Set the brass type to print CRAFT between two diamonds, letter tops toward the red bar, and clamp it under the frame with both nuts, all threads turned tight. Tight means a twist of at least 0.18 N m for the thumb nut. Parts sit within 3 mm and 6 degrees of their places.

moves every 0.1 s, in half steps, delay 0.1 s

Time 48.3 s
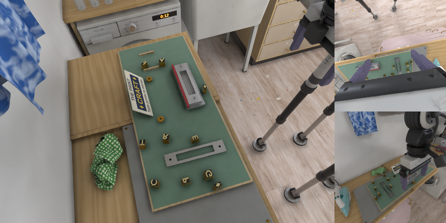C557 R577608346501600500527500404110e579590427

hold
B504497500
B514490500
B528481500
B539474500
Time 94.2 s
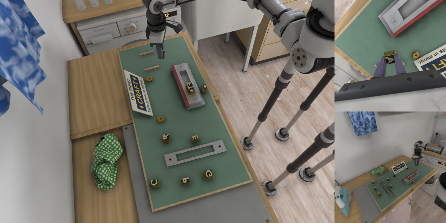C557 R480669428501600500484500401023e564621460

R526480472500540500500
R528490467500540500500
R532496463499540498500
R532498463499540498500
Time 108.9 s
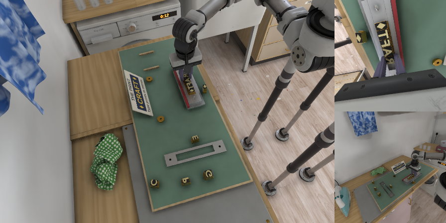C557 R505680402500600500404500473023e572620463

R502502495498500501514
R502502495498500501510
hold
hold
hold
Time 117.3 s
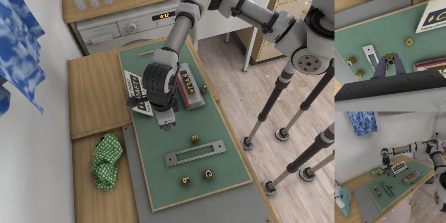C557 R486665341499600500479500598023e527601422

R512498545502540499500
R511500543499536498500
R506500528499522498500
R503500509500508500500
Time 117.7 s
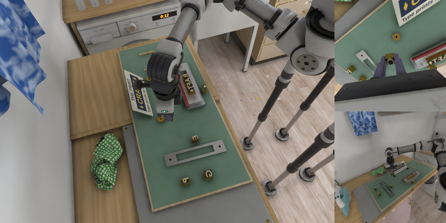C557 R488665350499600500507500600023e532599429

R500500500
hold
hold
hold
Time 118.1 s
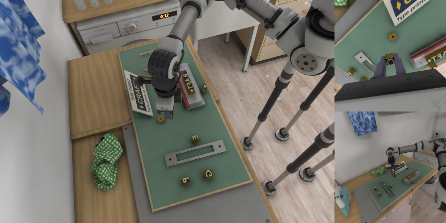C557 R489665352499600500511500599023e533599430

R504498518500516500500
R508498533500532500500e519512529
R509498543500540500500e522526539
R511498543500540500500
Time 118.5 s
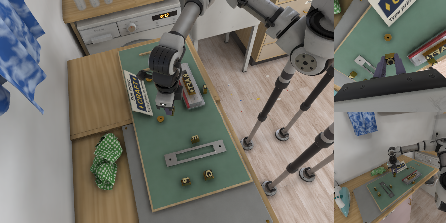C557 R490665356499600500525500597023e535599433

R512500545500540500500
R512500545500540500500
R512500545500540500500
R511500543500540500500
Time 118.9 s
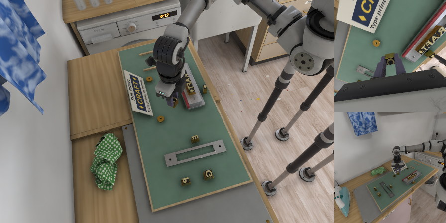C557 R492665365499600500551500586023e541601440

R511500543499540498500
R511500543499540498500
R509500543502538499500e529506528
R510500545502538499500e525528534
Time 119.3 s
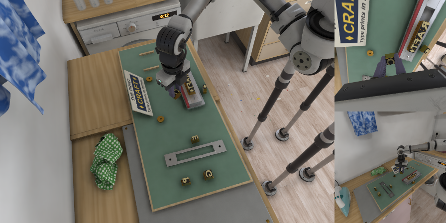C557 R494665374500600500574500568023e549598445

R510500545500540500500
R512502545500540500500
R512498545500540500500
R513498548500538500500e542498521
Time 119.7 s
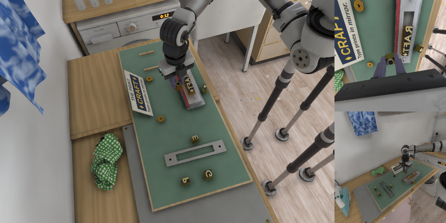C557 R497666383500600501589500545023e555601451

R513498561500528500500
R517500572500518500500
R518500581
R517504579
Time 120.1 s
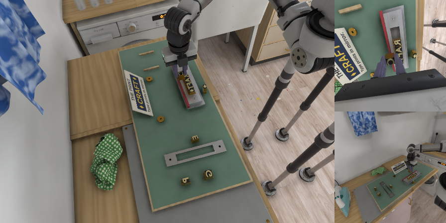C557 R500665397500600501596500527023e566601456

R512518564
R508532546
R504540524
R501538510
